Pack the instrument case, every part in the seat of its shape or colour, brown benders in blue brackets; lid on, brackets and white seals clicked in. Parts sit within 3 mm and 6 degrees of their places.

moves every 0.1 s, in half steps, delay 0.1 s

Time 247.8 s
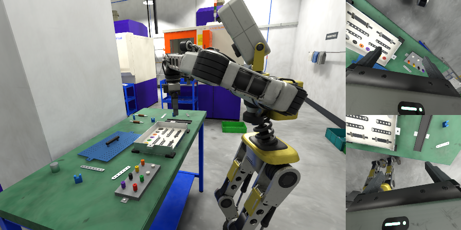C518 R519538532500600500494500600110e573511571 L497556442500600500506500400110e522505374

hold
B500500504
B500500514
B500500528
L499500498 B500500541
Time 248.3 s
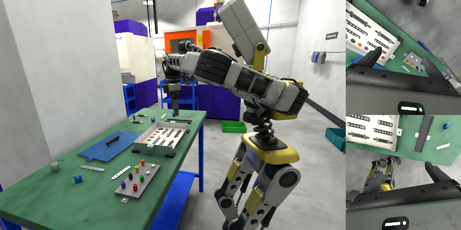C518 R517538530500600500491500600110e571511570 L497556439500600500509500400110e523505373

R499500498 B500500553
R499500498 B500500562
L501500498 B500500568
R499500498 B500500571
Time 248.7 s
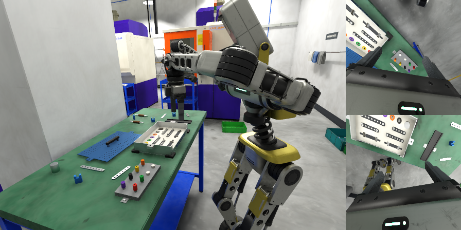C518 R504538515500600500474500597110e552511565 L500556422500600500526500403110e536505362

B500500573
B500500571
B500500566
B500500558
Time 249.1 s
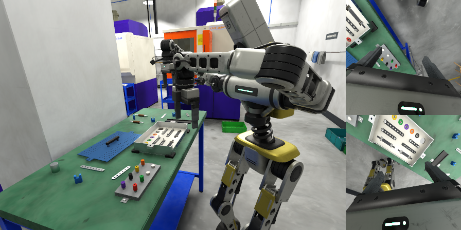C518 R491538492500600500454500589110e527510552 L508556401500600500546500411110e556505350

B500500549
B500500537
L498500501 B500500524
R499500502 L499500502 B500500510
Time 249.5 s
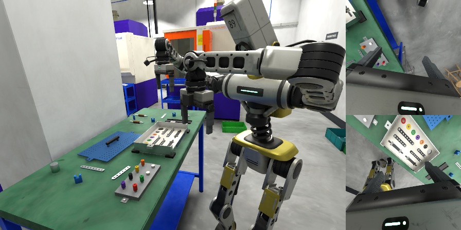C518 R486538477500600500442500581110e512510540 L515556389500600500558500419110e571505345

R499500504
L499500502
hold
hold
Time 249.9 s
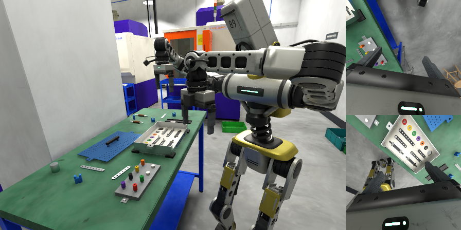C518 R485538477500600500441500581110e510511538 L515556388500600500559500419110e572506345

hold
B506500500
B516500500
B529500500
B541500501
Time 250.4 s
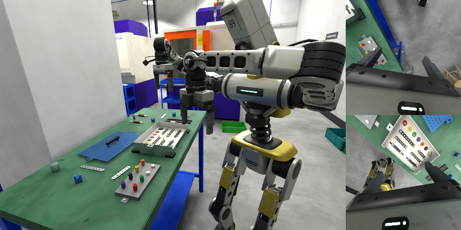C518 R484538475500600500441500581110e508511537 L513556387500600500559500419110e570505343

B550500501
B557500501
B561500501
B562500501
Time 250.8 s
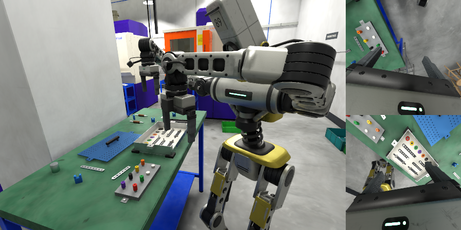C518 R466538462500600500441500581110e491511524 L496556374500600500559500419110e553505331

B561500501
B558500501
B552500501
B543500501
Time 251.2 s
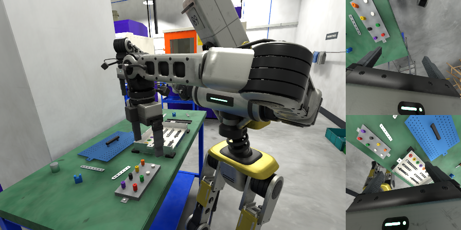C518 R444538446500600500441500581110e468511508 L474556358500600500559500419110e532506315

B532500500
B521500500
hold
hold
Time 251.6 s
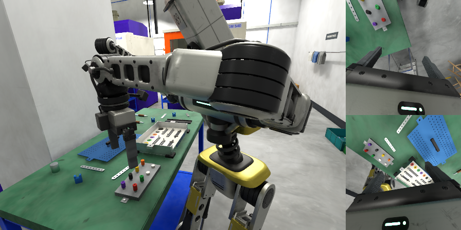C518 R431538437500600500441500581110e456511499 L462556348500600500559500419110e519506305

hold
hold
hold
hold
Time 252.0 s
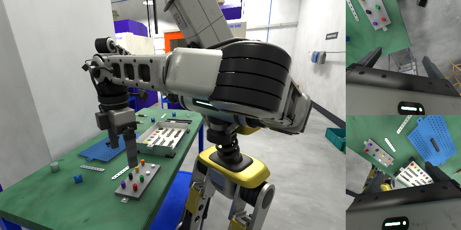C518 R432538437500600500441500580110e456511499 L462556349500600500559500419110e520505306

hold
hold
B500500497
B500500492
B500500485
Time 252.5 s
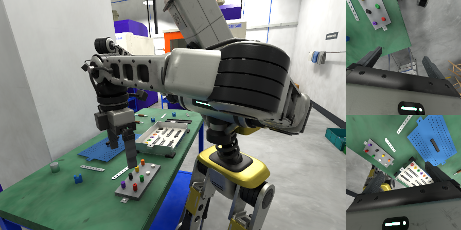C518 R432538437500600500441500581110e456511499 L462556349500600500559500419110e519506306

B500500479
B500500473
R501500502 B500500467
B500500461
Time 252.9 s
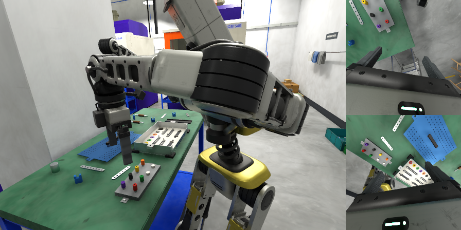C518 R434538444500600500446500584110e462511504 L458556354500600500554500416110e513506307

L499500502 B500500455
B500500450
B500500445
B500500441
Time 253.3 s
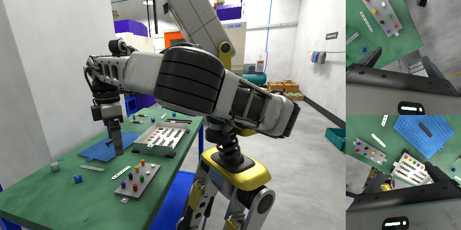C518 R440538459500600500458500591110e476511514 L452556366500600500542500409110e500506313

B500500436
R501500502 B500500432
B500500429
B500500426
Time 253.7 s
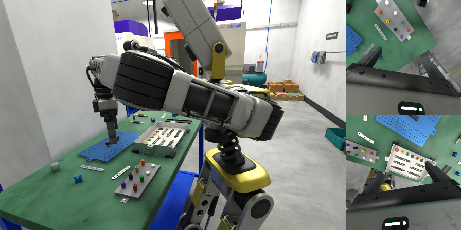C518 R452538478500600500476500597110e498511526 L446556385500600500524500403110e482506323

B500500423
B500500420
L501500502 B500500418
B500500417
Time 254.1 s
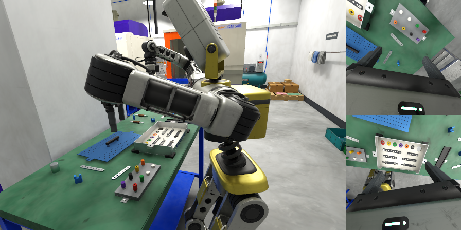C518 R471538498500600500500500600110e527511533 L443556409500600500500500400110e464506340

B500500417
B500500417
B500500417
B500500417
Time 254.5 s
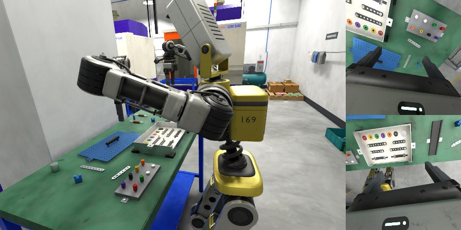C518 R497538514500600500525500597110e560511533 L447556435500600500475500403110e450506363

B500500418
B500500420
B500500423
B500500425
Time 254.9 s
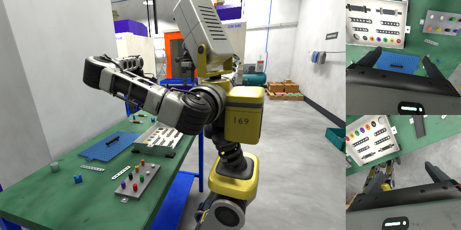C518 R525538522500600500549500587110e591511525 L457556458500600500451500413110e442506388

B500500428
B500500431
B500500435
B500500439
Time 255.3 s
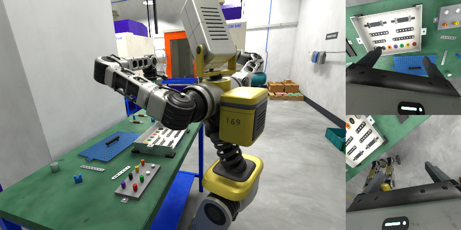C518 R551538523500600500567500574110e616511512 L471556476500600500433500426110e440506411

L499500498 B500500444
B500500449
B500500454
B500500460
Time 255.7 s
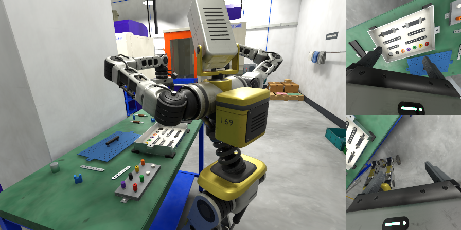C518 R571538520500600500579500561110e634511498 L484556488500600500421500439110e442506429

R498500501 L498500501 B500500465
B500500471
B500500477
B500500484
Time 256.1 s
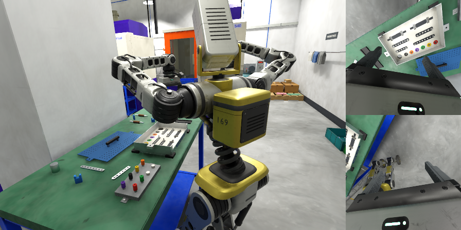C518 R583538517500600500585500552110e643511487 L493556494500600500415500448110e445506440

R498500501 L499500498 B500500490
hold
hold
hold
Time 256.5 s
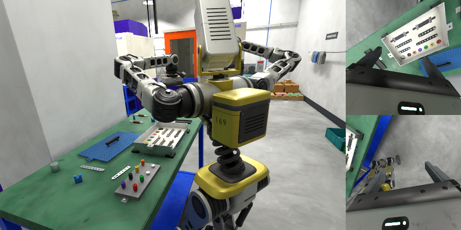C518 R587538515500600500587500549110e646511484 L496556496500600500413500451110e446506444

hold
hold
L484504486500500500460
L465508468500500500460
L440520448500502500460
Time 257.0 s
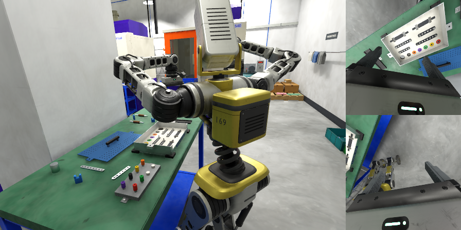C518 R587538516500600500587500549110e645511484 L495556494500600500413500451102e445506442

L424532431500502500469
L415538421500502500500e425524412
L414540419498504501500e433522404
L414538419498504501500
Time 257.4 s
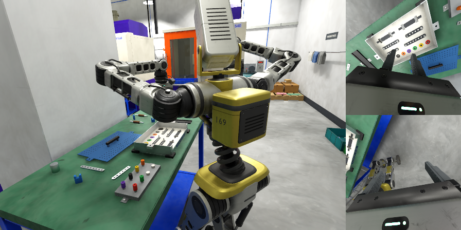C518 R587538516500600500587500549110e645511484 L479563480500600501412500452041e430510427

L412538420498504501500
L412540420498504501500
L414540419500504500500
L414538419500504500500
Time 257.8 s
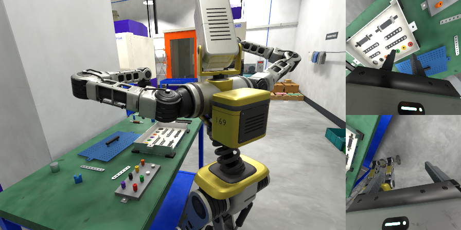C518 R587538515500600500587500549110e645511484 L460571463500600500411500455041e418518404

L412538420499504502500
L413540422499504502500
L415540421498504501500
L412538420498504501500
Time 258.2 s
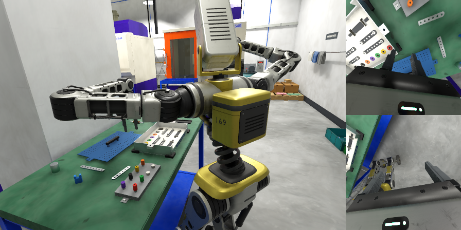C518 R587538515500600500587500549110e645511484 L441580445500600500409500458041e417529377

L412538420500504500500
L412538420500504500500
L413538422499504502500
L413538422499504502500e540522442
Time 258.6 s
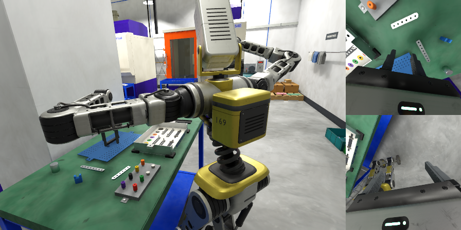C518 R587538515500600500587500549110e645511484 L422589427501600500408501460041e424536355

L415538421
L415538423500502500500
L423538427
L445534450501502502500
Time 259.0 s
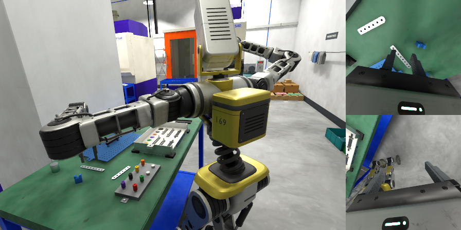C518 R587538515500600500587500549110e646511484 L403597410501600500407501462041e432539344

L468530471
L484518488
hold
hold
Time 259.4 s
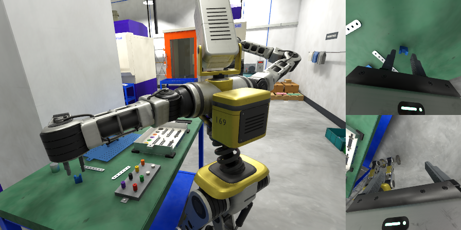C518 R587538515500600500587500549110e646511484 L394604402500600500407500463041e433539342

hold
hold
L501516502
L501532502
L500534500e497508505
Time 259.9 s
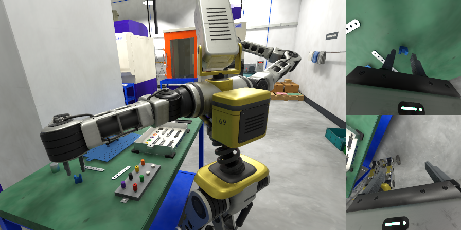C518 R587538515500600500587500549110e645511484 L394605402500600500407500463041e433539342

L500528500500502500500e497508505
Le497498503
L500504500
hold
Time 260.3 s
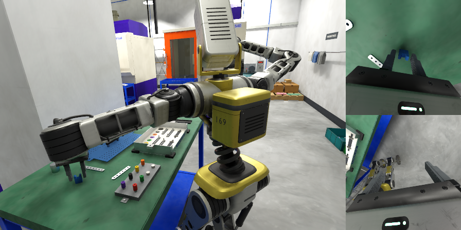C518 R587538515500600500587500549110e645511484 L394611402500600500407500464041e432539343

hold
L500500500500500500460
hold
hold
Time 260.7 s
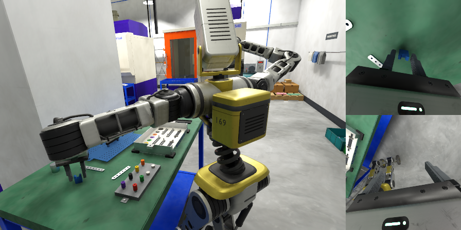C518 R587538515500600500587500549110e645511484 L394611402500600500407500464030e432539343

hold
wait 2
L503472503500502500500
L509444510500504500500
L531428531498510499500
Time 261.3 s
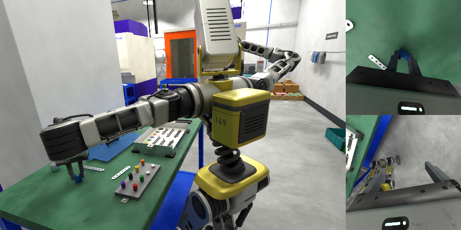C518 R587538515500600500587500549110e645511484 L394608402500600500406500465025e433539343

L555426558497514497500
L573444578497518497500
L583470587497522497500
L589488592497524497500
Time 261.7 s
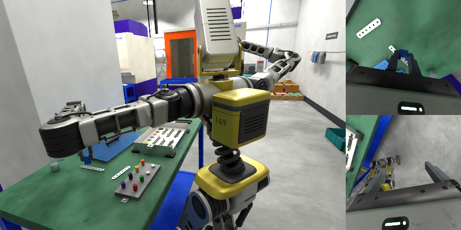C518 R587538515500600500587500549110e645511484 L405594414501600499403501474025e429538347

L593496593497524497500
L594500589497526497500e460478589
L597502584497526497500e466474598
L603500576497526497500e472470605
